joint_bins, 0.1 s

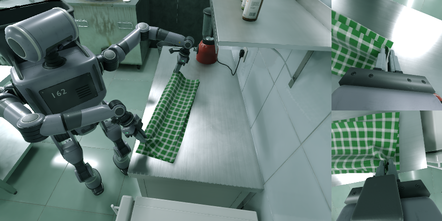R joints 96 -12 -98 70 -99 63 -134, 465 174 975, 33 30 -90, 66 -75 -1, 13. L joints 65 115 -80 77 -73 98 -167, 126 669 971, -21 -24 -95, -78 63 1, 12. Torso joints 387. Camera 939 -52 1704, -55 42 -72, 61 79 -1

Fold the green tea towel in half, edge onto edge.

128 128 128 128 127 127 130 137 128 128 128 128 128 128 127 137 128
